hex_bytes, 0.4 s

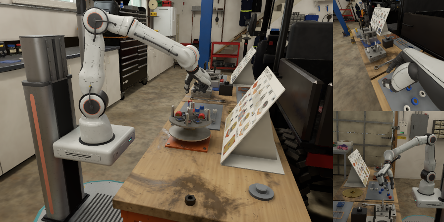R 143 338 1313, -25 84 48, 89 1 45, 13, tips 21 42 177, 21 90 178, 8 62 105, -14 57 93, -30 55 85. Base. Camera 419, 0 33 94, 100 -1 0

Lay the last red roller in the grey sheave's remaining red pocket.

76382297D80781D7E2E64800800800800800800800800800800800800800800800800800800
